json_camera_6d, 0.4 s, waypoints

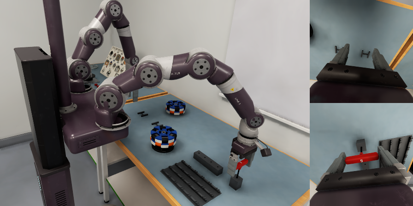R 332 252 869, -5 91 41, -82 20 -53, 94. L -136 -33 1300, -5 91 41, -57 -36 74, 70. Base. Camera 669, 4 -91 -41
{"right": {"position": [0.332, 0.252, 0.869], "rotation": [0.567, 0.361, -0.741, -0.823, 0.197, -0.533], "gripper": 0.094}, "left": {"position": [-0.136, -0.033, 1.300], "rotation": [-0.818, 0.199, -0.540, -0.574, -0.357, 0.737], "gripper": 0.070}, "base": [0.000, 0.000, 0.000]}

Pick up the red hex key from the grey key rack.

{"right": {"position": [0.332, 0.252, 0.869], "rotation": [0.562, 0.365, -0.742, -0.825, 0.191, -0.532], "gripper": 0.074}, "left": {"position": [-0.136, -0.033, 1.301], "rotation": [-0.818, 0.199, -0.540, -0.574, -0.356, 0.737], "gripper": 0.070}, "base": [0.000, 0.000, 0.000]}
